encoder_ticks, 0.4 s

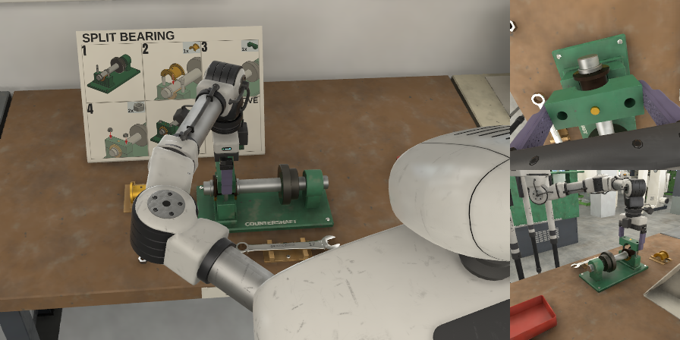R joints -41 99 92 81 -99 -89 -114, 830 1 1001, 0 0 -100, 96 -29 0, 102. Torso joints 687. Camera -80 343 1908, 67 -30 -68, -39 -92 3
1583,3175,3095,2973,920,1031,755,102,687

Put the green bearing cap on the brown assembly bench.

1583,3187,3079,2967,911,1013,759,92,687
